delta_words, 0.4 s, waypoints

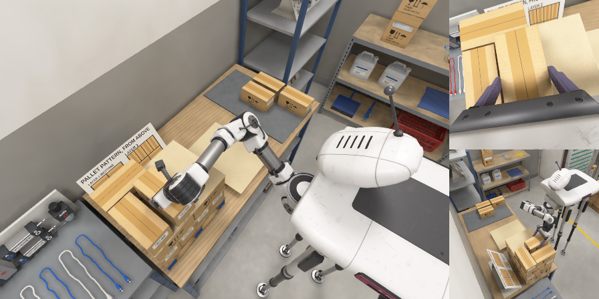R -205 779 362, -46 81 36, 61 0 79, 95. Base. Camera 2081, 0 83 56, 100 0 0

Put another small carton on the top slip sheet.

R left 7 down 31 away 4 close 5 B500500500
